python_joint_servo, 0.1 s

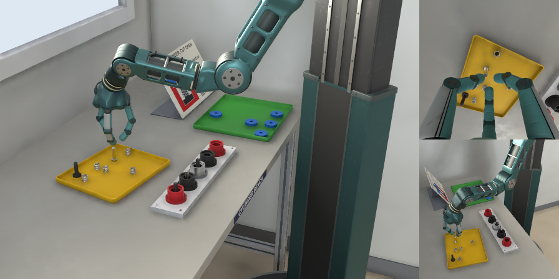R joints 42 21 81 -22 -70 -145, 406 -349 900, -1 1 -100, -24 97 1, 22, tips 0 -19 152, 17 10 153, -17 10 152. Torso joints 781. Base. Camera 1043 892 1576, -55 -71 -45, -79 61 1
arm.servo_j([0.739, 0.371, 1.415, -0.388, -1.214, -2.529])
arm.gripper.move(0.022)
arm.move_thumb(0.000, -0.019, 0.152)
arm.move_index(0.017, 0.010, 0.153)
arm.move_middle(-0.017, 0.010, 0.152)
torso.move(0.781)
base.move(0.000, 0.000, 0.000)

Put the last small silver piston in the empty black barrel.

arm.servo_j([0.740, 0.387, 1.362, -0.397, -1.172, -2.510])
arm.move_index(0.016, 0.010, 0.153)
